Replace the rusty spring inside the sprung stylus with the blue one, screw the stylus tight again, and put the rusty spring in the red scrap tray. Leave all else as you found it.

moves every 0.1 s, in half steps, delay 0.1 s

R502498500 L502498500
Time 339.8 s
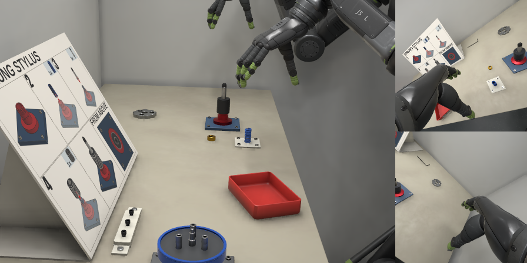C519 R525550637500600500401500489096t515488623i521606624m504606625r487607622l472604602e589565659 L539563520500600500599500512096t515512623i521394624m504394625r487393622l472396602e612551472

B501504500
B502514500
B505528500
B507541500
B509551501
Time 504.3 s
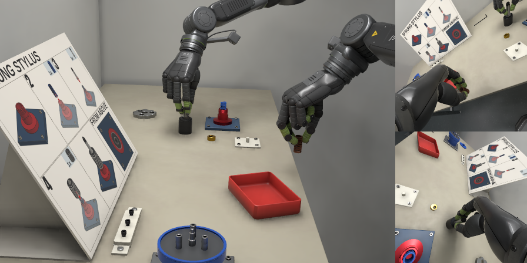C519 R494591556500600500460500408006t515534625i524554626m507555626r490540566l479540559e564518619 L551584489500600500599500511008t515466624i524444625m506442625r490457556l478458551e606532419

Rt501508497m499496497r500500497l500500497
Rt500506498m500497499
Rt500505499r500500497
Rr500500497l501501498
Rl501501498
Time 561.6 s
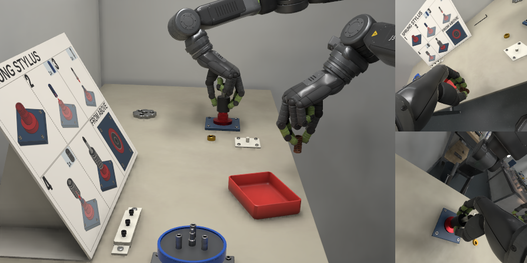C519 R519591572500600500598500478027t515525624i524567625m506566625r490541557l478541552e560522601 L551584489500600500599500511008t515465624i524444625m506441625r490457556l478458551e606532419

R502498500500532500500t501516496r499501499
R502498500500532500500
R502498500500536500500i499492498r499501499l500500499
R502498500500544500500t501517496r500501499
R502498500498552500500
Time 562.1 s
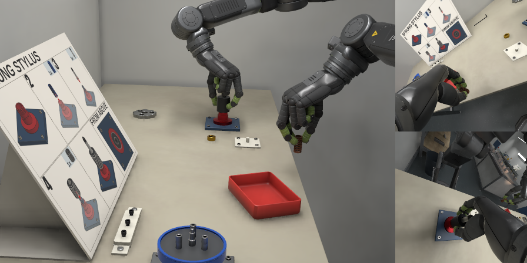C519 R519591572500600500588500452027t515525624i524567625m506566625r490542556l478542551e562522609 L551584489500600500599500511008t515465624i524444625m506441625r490457556l478458551e606532419

R502498500498558500500m500491497e522494565
R502498500500562500500t502518495
R502498500500562500500m500490496
R502498500500562500500t502519495i499491498
R502498500498560500500
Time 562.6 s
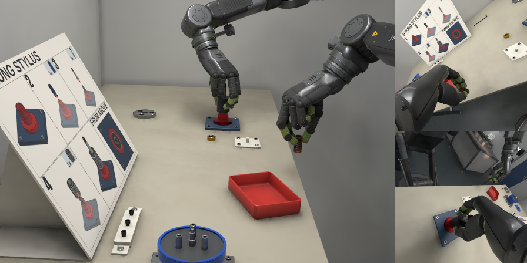C519 R519591572500600500557500418027t515525624i524567625m506566625r490543556l478542551e566521623 L551584489500600500599500511008t515465624i524444625m506441625r490457556l478458551e606532419

R502498502500560500500e530490557
R502498502500562500500
R502498502500562502500
R502498502500562502500
R502498502500560500500e525476539
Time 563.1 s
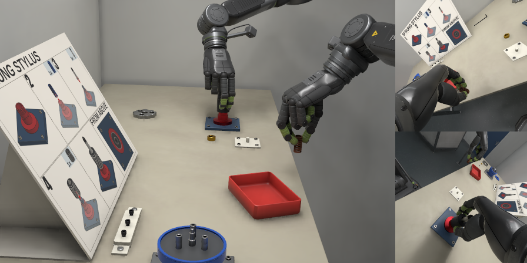C519 R519591572500600500511500401026t515525624i524567625m506566625r490543556l478542551e573520637 L551584489500600500599500511008t515465624i524444625m506441625r490457556l478458551e606532419

R502498502500560500500 Lt502492498m500506497
R502498502500560500500
R502498502500562500500
R502498502500562500500e506452510
R502498502500560500500
